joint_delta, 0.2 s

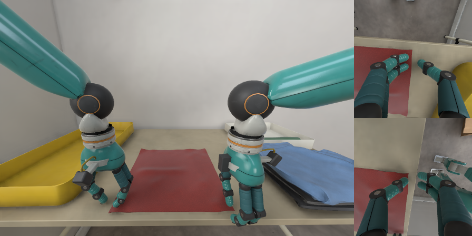R joints 86 51 -88 107 79 -71 -114, 423 -127 25, 0 0 -100, -98 -18 0, 18, tips 0 -18 145, 12 17 147, -12 17 147. L joints 111 48 -124 102 98 -43 -19, 452 164 21, 2 0 -100, -4 100 0, 18, tips 0 18 146, 12 -17 147, -12 -17 147. Torso joints 467. Base. Head 0 14. Camera 201 0 286, 97 0 -25, 0 -100 0

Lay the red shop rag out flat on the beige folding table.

R507507505508509493500501t500499500i500500500m500500500 L511510504510504492494500t500500500i500500499m500500500 B500500500
